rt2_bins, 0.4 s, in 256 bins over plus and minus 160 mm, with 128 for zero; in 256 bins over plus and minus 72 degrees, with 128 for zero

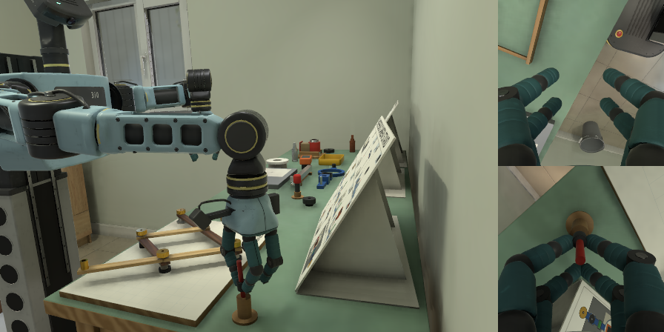R 627 -346 50, 0 0 -100, -71 71 0, 9, tips 19 -14 130, 19 11 130, -19 5 130, -19 -5 131. L 376 177 149, 0 -1 -100, -97 -25 0, 44, tips 18 30 131, 19 -30 131, -19 -30 131, -19 30 131. Base. Camera 743 -838 326, -22 96 -20, 98 21 -5

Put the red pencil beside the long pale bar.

0 129 127 130 128 128 128 255 128 128 128 128 128 128 128 127 129 128 129 128 128 128 128 128 128 128 153 128 128 128 128 128 128 128 128 128 128 128 128 128 128 128
